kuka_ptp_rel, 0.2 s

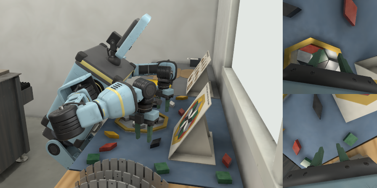R joints 147 82 -97 130 -76 101 -20, 365 -367 957, 0 0 -100, 94 -34 0, 41. L joints 122 27 -80 121 95 -99 -31, 392 72 914, 0 0 -100, 81 -59 0, 52. Torso joints 336. Base. Camera 534 -1294 1464, -18 93 -32, 98 19 1

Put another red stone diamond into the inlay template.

R: PTP_REL {A1 0.04, A2 -0.06, A3 0.03, A4 -0.06, A5 0.04, A6 0.04, A7 0.01}
L: PTP_REL {A1 -0.44, A2 4.58, A3 0.37, A4 -3.91, A5 -0.70, A6 -0.50, A7 -3.82}
